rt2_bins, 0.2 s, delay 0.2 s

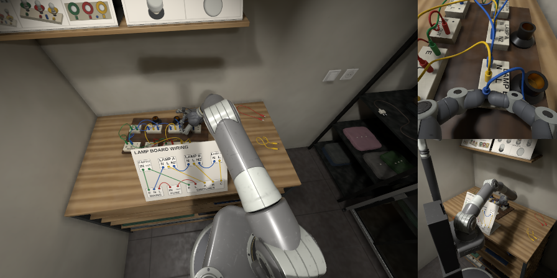R 595 529 59, -25 69 -68, 94 35 1, 4, tips 0 -16 158, 30 114 165, 0 11 160, -30 121 160. Base. Head 16 55. Camera 9 176 875, 55 16 -82, 27 -96 0

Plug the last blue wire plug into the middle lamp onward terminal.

0 128 128 128 128 128 128 255 128 128 128 128 128 128 128 128 128 128 128 128 128 128 128 128 128
